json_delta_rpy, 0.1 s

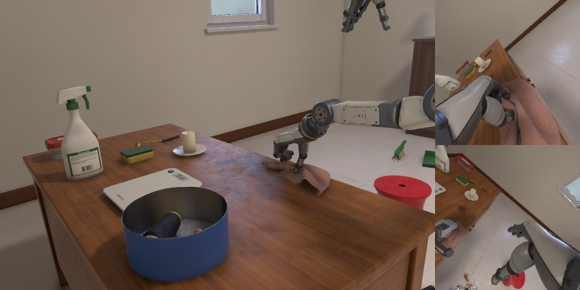R 436 71 382, 0 0 -100, 100 0 0, 96, tips 15 -12 123, 21 106 124, 4 106 125, -13 107 122, -28 104 102. L 514 274 18, 14 1 -99, -99 -1 -14, 15, tips 14 -26 124, 15 -68 125, 6 -44 74, -10 -40 66, -21 -39 60. Camera -119 970 395, 78 -55 -31, -59 -80 -6

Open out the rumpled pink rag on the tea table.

{"left": {"position": {"x": 12.2, "y": -3.5, "z": 0.2}, "grip": 0.18}}
